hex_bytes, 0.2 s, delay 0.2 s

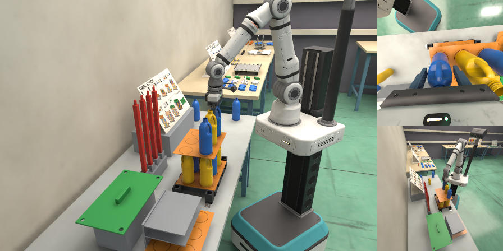R 103 549 1227, 0 100 0, -32 0 -95, 66. Base. Camera 868, -2 43 90, 100 5 0

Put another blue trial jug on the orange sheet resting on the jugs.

8008017B88008008005D0800800800
